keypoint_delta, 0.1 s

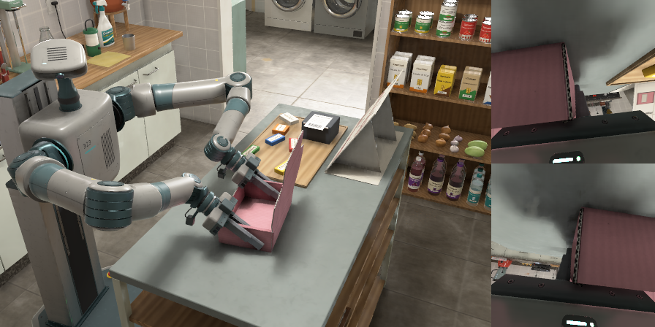R 26 965 1133, 78 57 -25, 31 0 95, 9. L 100 965 1361, 79 57 -25, 30 0 95, 9. Base. Camera 992, -1 52 85, 100 1 0

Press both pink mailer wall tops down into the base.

R497520502508485492510486500 L497521502509485500505485492 B500500500
